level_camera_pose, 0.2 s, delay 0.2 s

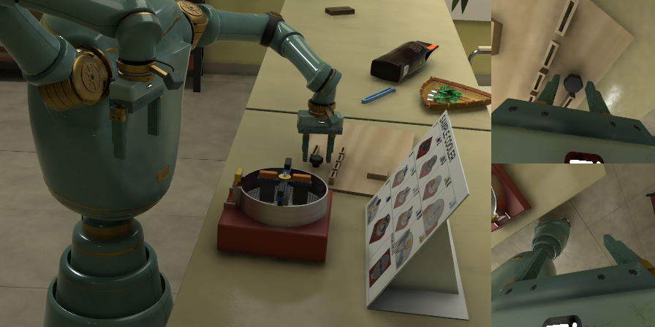R -167 587 1354, 0 100 0, -39 0 -92, 110. L 224 862 1925, 0 100 0, -100 0 -3, 50. Base. Camera 897, 2 42 91, 100 -5 0
R458647589500600500461500408110 L556715731500600500400500497050 B500500500

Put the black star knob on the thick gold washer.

L556716731500600500400500497050
